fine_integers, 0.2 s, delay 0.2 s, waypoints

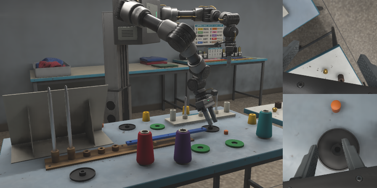R 529 -251 41, 43 -15 -89, -33 -95 0, 45. L 573 263 273, 0 0 -100, 0 100 0, 110. Camera 649 -1589 485, -34 91 -22, 94 35 -2
52918,-25094,4115,29406,-4918,7060,4465,57318,26312,27292,6,-31405,0,11000

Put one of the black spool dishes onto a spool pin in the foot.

52492,-25918,3687,29449,-5004,6987,4465,57283,26331,27320,83,-31407,-4,11000
